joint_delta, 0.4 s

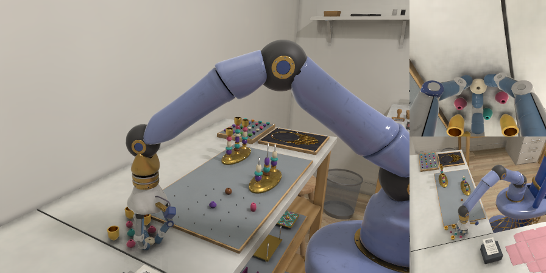R joints -21 45 5 81 -4 53 -18, 560 220 835, 0 0 -100, 71 70 0, 21, tips 0 -18 147, 17 9 146, -16 9 147. Torso joints 480. Base. Camera 92 715 1330, 50 -80 -33, -85 -53 0

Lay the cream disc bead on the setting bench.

R500501500501500499500502t500499500i501501500m499501500 B500500500
